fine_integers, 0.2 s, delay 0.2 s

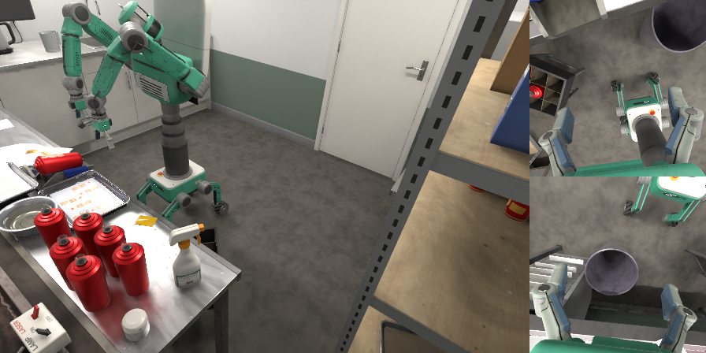R 409 -239 817, 0 0 -100, 0 100 0, 116. L 466 103 835, 5 0 -100, 1 -100 0, 116. Base. Camera 1020 1517 1622, -65 -50 -57, -64 77 7
40940,-23858,81672,11,-31389,-33,11600,46639,10334,83524,-31375,-186,-749,11600,0,0,0

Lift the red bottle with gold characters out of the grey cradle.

40946,-23825,81690,8,-31396,-22,11600,49091,11960,90647,-31272,-659,-2183,11600,-6,1,-2
